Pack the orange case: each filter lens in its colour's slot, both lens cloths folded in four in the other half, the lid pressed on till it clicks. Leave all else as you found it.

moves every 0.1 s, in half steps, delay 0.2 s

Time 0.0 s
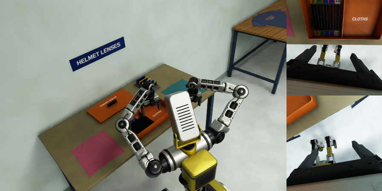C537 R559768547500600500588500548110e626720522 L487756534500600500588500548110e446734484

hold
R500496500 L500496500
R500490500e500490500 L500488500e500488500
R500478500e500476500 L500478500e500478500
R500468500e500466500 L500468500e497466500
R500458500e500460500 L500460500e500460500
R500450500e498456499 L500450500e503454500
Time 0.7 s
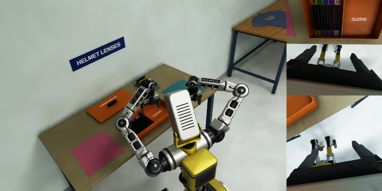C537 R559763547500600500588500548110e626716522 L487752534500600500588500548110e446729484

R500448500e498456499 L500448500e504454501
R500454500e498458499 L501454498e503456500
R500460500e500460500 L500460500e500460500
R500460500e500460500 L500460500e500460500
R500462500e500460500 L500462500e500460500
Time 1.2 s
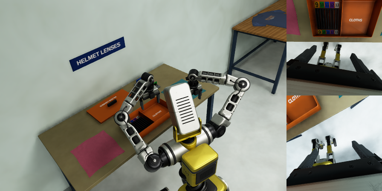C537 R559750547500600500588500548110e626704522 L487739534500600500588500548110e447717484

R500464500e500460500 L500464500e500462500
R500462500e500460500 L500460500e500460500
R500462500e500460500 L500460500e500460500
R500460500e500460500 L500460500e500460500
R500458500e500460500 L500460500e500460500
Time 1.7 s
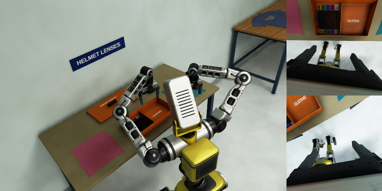C537 R559740547500600500588500548110e626694522 L487728534500600500588500548110e447706484

R500460500e500460500 L500462500e500460500
R500464500e500460500 L500462500e500462500
R500462500e500460500 L500460500e500460500
R500458500e500460500 L500458500e500460500
R500460500e502460501 L500460500e500460500
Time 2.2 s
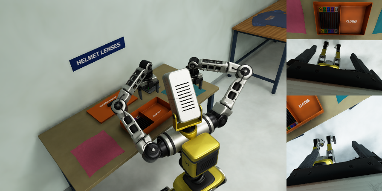C537 R559729547500600500588500548110e626683522 L487717534500600500588500548110e447696484

R500460500e500460500 L500460500e500460500
R500462500e500460500 L500462500e500460500
R500468500e502462501 L500468500e497464500
R500478500e502470504 L500480500e494472501
Re500484503 L500492500
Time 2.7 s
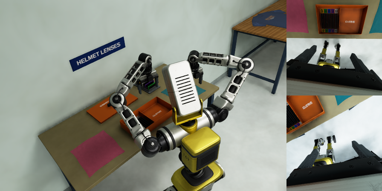C537 R559718547500600500588500548110e626672522 L487707533500600500588500548110e447685484

hold
hold
hold
hold
R500498500 L500498500
B504500506
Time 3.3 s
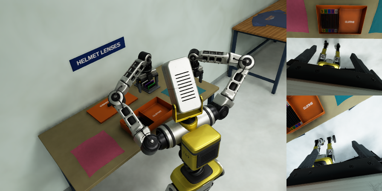C537 R559717547500600500588500548110e626670522 L487706533500600500588500548110e446683484

B512500520
B521501536
R495502503 B530501551
L494502501 B536502561
R497500500 B540502567
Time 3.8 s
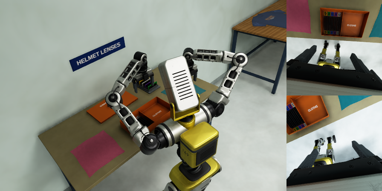C537 R545717555500600500582500557110e615670537 L475706535500600500582500557110e439683481

B541503569
B540503568
B536502561
B529501550
L503498500 B521501536
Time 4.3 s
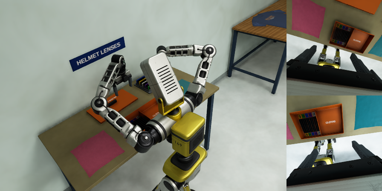C537 R505717570500600500566500575110e577670570 L442706533500600500566500575110e421683472

B512501521
L503498500 B503500508
R504498501 L504498501 B499500505
B499500510
R500500500 B500500518
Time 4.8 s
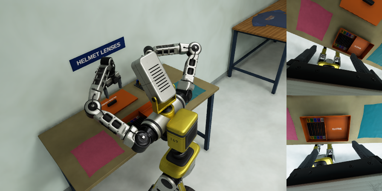C537 R494717572500600500560500580110e565670577 L434706530500600500560500580110e417683468

B500500525
R498500499 L498500499 B499500532
B499500537
B499500543
B499500549
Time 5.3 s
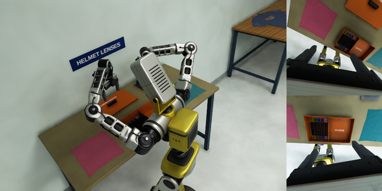C537 R484717569500600500551500586110e555670581 L429706521500600500551500586110e418683458

B499500554
B499500558
R498500499 B498500563
B498500568
L500500497 B498499572
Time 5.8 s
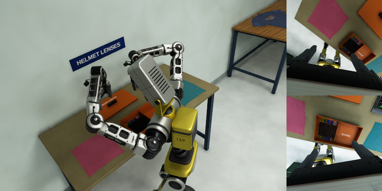C537 R466717560500600500533500595110e532670586 L422706501500600500532500595110e425683437

B498499574
B498500577
B498500580
B498500582
B498500584
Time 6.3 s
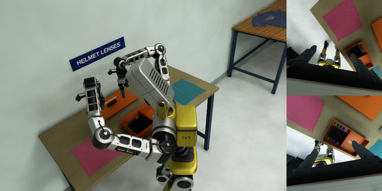C537 R445717541500600500504500600110e501670585 L419706472500600500504500600110e440683411

B498500585
B498500585
B498500584
B498500584
B498499583
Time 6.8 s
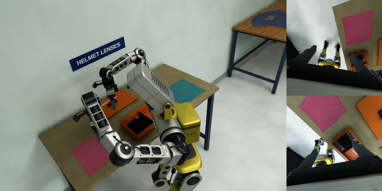C537 R429717514500600500473500596110e468670573 L426706441500600500473500596110e465683389

B498499582
B498500580
B498500577
B498500574
B498500571
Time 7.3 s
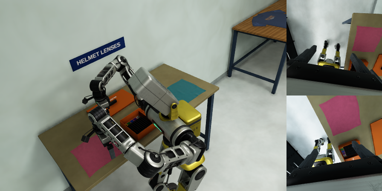C537 R422717484500600500445500583110e441670553 L441706414500600500445500583110e494683377

B499500567
B499500562
B499500557
B498500553
B499500548
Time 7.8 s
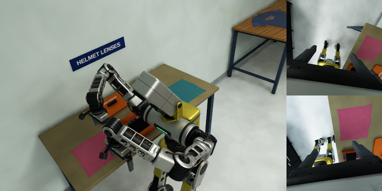C537 R423717460500600500426500567110e425670532 L459706396500600500426500567110e520683373

B499500542
R499500502 L499500502 B499500535
B499500529
B499500524
B500500518
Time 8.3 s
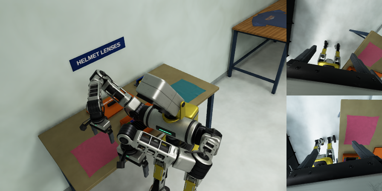C537 R427717446500600500417500556110e418670517 L472706388500600500417500555110e535683375

L497500500 B500500511
R499500502
B494500496
B485500488
B473500480
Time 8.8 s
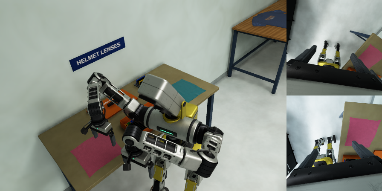C537 R428717443500600500415500553110e417670514 L475706387500600500415500553110e539683376

B463501472
B454502466
B446502460
B440502455
R502500504 B436503452
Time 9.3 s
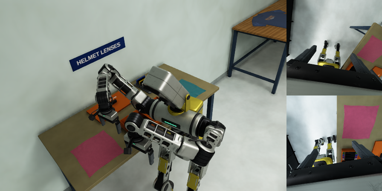C537 R437717471500600500421500562110e434670543 L477706410500600500421500562110e539683392

R500500503 B434503451
L500500500 B434503450
B435503451
B438503453
L501500498 B443502457
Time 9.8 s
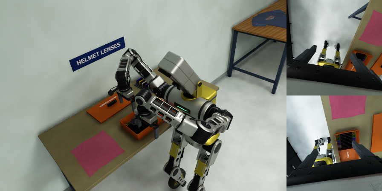C537 R459717516500600500434500575110e469670587 L487706449500600500434500575110e545683419

B450502462
B458501468
B468501475
B478501483
R498500496 L498502496 B489500492
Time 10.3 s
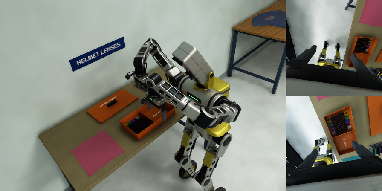C537 R481717546500600499445500584110e500670614 L500705475500600500445500583110e552683438

hold
hold
hold
R500500500
hold
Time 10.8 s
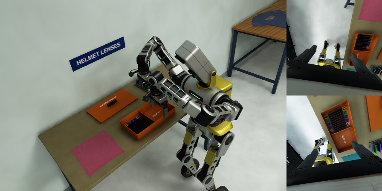C537 R482717548500600500446500584110e503670617 L501706477500600500446500584110e553683439

hold
R496504505500504500460
R481516536500524500460
R466530570500546500460
R460538588500558500460
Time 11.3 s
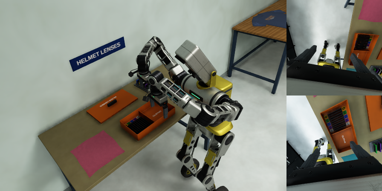C537 R481718551500600500453500588070e503672619 L501706477500600500446500584110e553683439

R458538590500562500463
R458538590502562501500
R462540588502560501500e517570549
R469538583500556500500e520566542
R475534575503550500500e526546534
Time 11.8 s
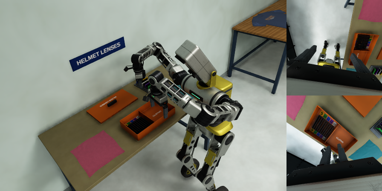C537 R470729575500600499506501600022e506692635 L501706477500600500446500584110e553683439

R476536574503550500500e545506527
R478536585503556500500e565480524
R482538596502562501500e572472519
R483540600502564501500e567472513
R486540600502564501500
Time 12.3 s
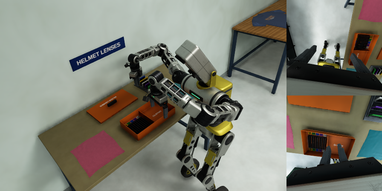C537 R464739597500600499555500584022e519694643 L501706477500600500446500584110e553683439

R490540598500564500500
R496540597500564500500
R499538597502564501500
R502536597503564500500
R507538596501562498500
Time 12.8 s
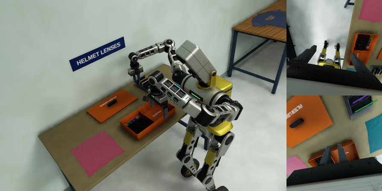C537 R462750623500600499593500537022e531689644 L501706477500600500446500584110e553683439

R512540597500562500500
R517538596502562501500
R521538594502562501500
R526540595502560501500
R528540595501560498500
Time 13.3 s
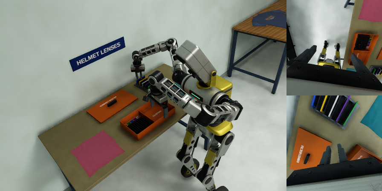C537 R466761650500600499598500479022e536689644 L501706477500600500446500584110e553683439

R531540595501560498500
R532542585502556501500
R530552574502548501500
R524560556500536500500
R514564534500520500500
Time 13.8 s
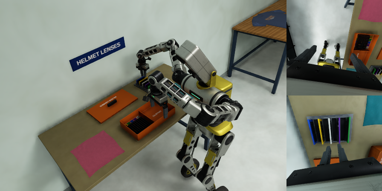C537 R475773673500600500574500432022e536692646 L501706477500600500446500584110e553683439

R506552515503508500500
R502526504
hold
hold
hold
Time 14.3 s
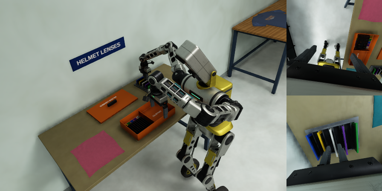C537 R477783678500600500567500425022e533696647 L501706477500600500446500584110e553683439

hold
R500518500500498500500
R502536501
R500544500
R500540500
R500524500
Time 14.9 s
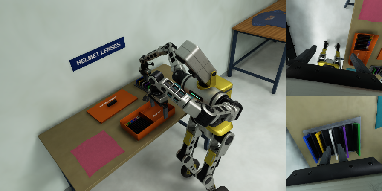C537 R477789678500600500567500426022e532699647 L501706477500600500446500584110e553683439

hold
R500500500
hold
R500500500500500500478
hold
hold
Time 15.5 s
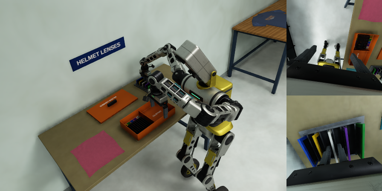C537 R477793678500600500567500426014e531700648 L501706477500600500446500584110e553683439

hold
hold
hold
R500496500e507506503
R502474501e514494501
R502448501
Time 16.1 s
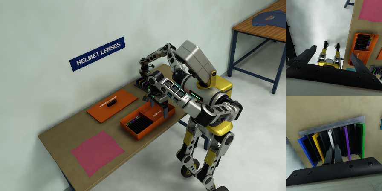C537 R477792678500600500567500426005e531701648 L501706477500600500446500584110e553683439

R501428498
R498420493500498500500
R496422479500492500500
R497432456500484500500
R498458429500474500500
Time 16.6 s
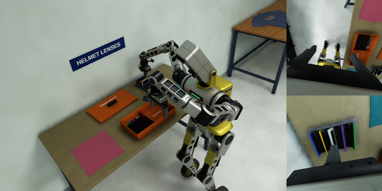C537 R477774676500600501569501428000e537692646 L501706477500600500446500584110e553683439

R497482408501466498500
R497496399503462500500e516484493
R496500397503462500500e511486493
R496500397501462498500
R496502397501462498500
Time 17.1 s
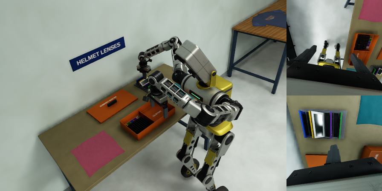C537 R476768652499600503588502452000e542685643 L501706477500600500446500584110e553683439

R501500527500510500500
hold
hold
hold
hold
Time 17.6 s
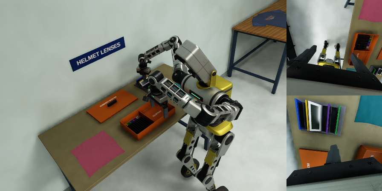C537 R476768650500600503589502455000e541684642 L501706478500600500446500584110e553683439

R509510533499508502500
R518520566499514502500
R523526586497518500500
R524528594497522500500
R526530598500522500500
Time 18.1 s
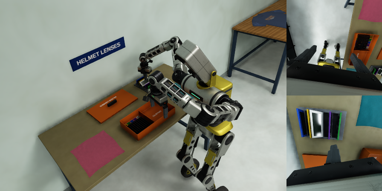C537 R479772662500600502585501447000e543687644 L501706477500600500446500584110e553683439

R529530598500522500500
R526530595499522502500e492544517
R524532591499522502500e485548516
R519542575500518500500e479550514
R516552554501512498500
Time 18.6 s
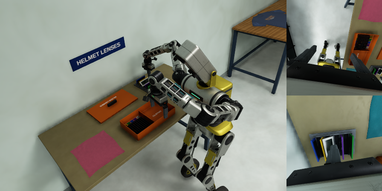C537 R486780687499600500572501430000e540698648 L501706477500600500446500584110e553683439

R507560529500506500500
R501558511
R489540494
R478518482
R476506475
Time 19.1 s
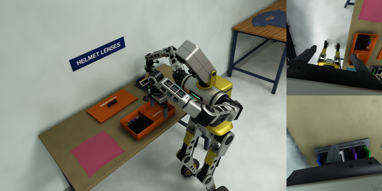C537 R487794695499600500568500426000e535708650 L501706477500600500446500584110e553683439

R478500477
R478500477
R479496481
R490480490
R502460501
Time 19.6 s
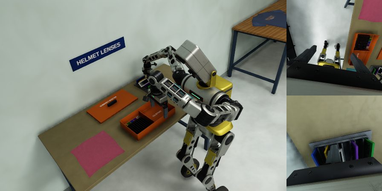C537 R481794689499600500568500427000e532706649 L501706477500600500446500584110e553683439

R498448496
R485448483
R465468467
R448490453
R439502445
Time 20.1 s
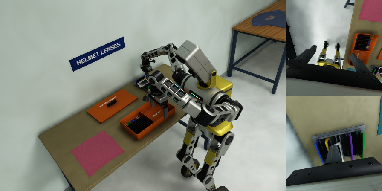C537 R478783685499600500568501426000e533700648 L501706477500600500446500584110e553683439

R440502444
R445500448e473508496
R456500456e476512498
R472500475
hold
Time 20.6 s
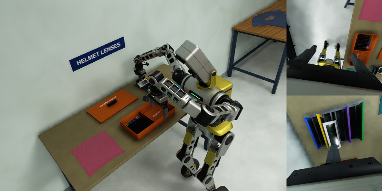C537 R462783671500600500568500426000e525701647 L501706477500600500446500584110e553683439

R500500500
hold
hold
R500500500500502500540
R500500500500502500540
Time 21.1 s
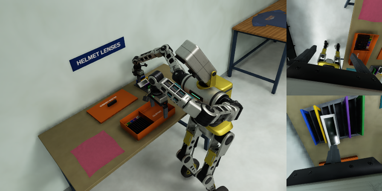C537 R461783670499600500568500427000e524702647 L501706477500600500446500584110e553683439

R500500500500500500537
hold
R500502500
R501516498
R501534498
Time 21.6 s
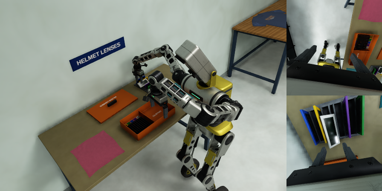C537 R461783670500600500567500426053e524702647 L501706477500600500446500584110e553683439

R500546500
R500544500
R504530498
R507510495
R508494491
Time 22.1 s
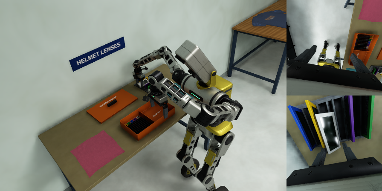C537 R462793670500600500567500426053e522705647 L501706477500600500446500584110e553683439

R508484491
R512484489
R512486489
R508492493
hold
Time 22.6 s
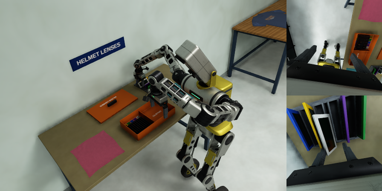C537 R464790667499600500567501426053e525701647 L501706477500600500446500584110e553683439

R500500500
hold
R500500500500500500460
R498498499
hold
hold
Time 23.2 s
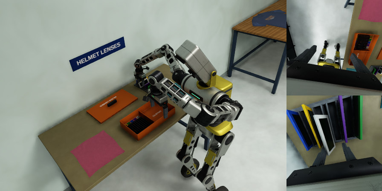C537 R465790667499600500567501426020e525701647 L501706477500600500446500584110e553683439

hold
R500504500
R500508500
R498508499
hold
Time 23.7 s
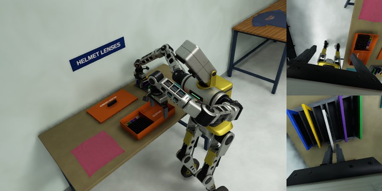C537 R465790667500600500567501426013e525701647 L501706477500600500446500584110e553683439

hold
hold
R511498512497500503500
R522498520494500508500
R527500527491500508500
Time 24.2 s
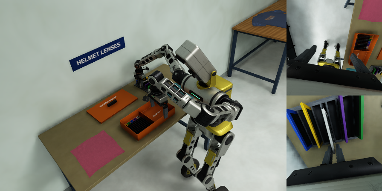C537 R465791667499600499567500426013e526701647 L501706477500600500446500584110e553683439

R527500527491500508500
R525500526492500509500
R525500523494500508500
R516500513496500505500
hold
